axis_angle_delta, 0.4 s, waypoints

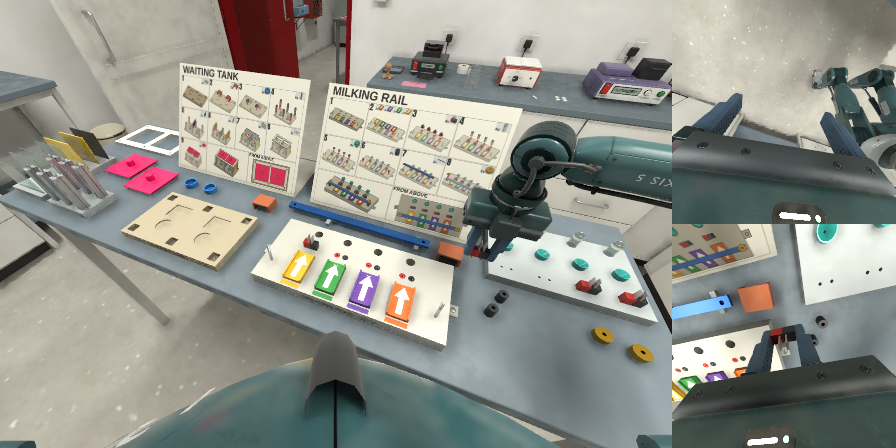R 418 -272 90, 0 0 -100, -37 -93 0, 31. L 217 471 206, 0 0 -100, -19 -98 0, 110. Base. Head 0 45. Camera 110 0 474, 70 0 -71, 0 -100 0

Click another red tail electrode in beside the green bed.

right position: 1.8 14.6 0.7; rotation: 0.87 -0.49 0.06 0.3; gripper: 2.1
left position: 0.0 0.0 0.0
